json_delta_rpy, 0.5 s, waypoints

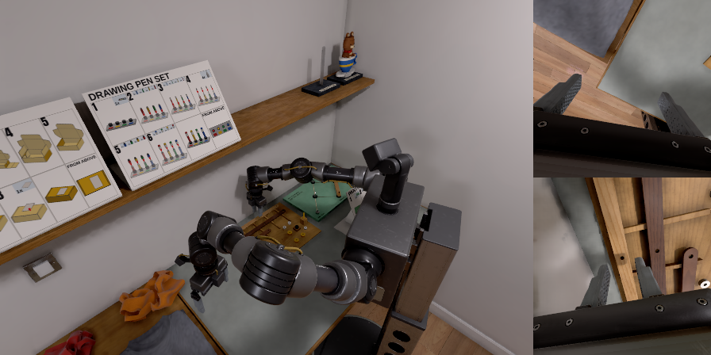R 688 -188 67, 0 0 -100, -95 31 0, 37. L 447 448 360, 0 0 -100, 0 -100 0, 110. Base. Camera 7 826 1201, 42 -69 -59, -87 -49 -4

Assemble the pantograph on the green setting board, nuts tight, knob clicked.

{"right": {"position": {"x": 0.6, "y": -0.2, "z": -29.8}, "rotation": {"roll": 0.1, "pitch": 0.1, "yaw": -0.3}, "grip": 0.30}, "left": {"position": {"x": 0.0, "y": -0.1, "z": 0.1}, "rotation": {"roll": 0.0, "pitch": -0.1, "yaw": 0.0}}, "base": {"forward": -0.1, "left": 0.0, "turn_left": 0.0}}
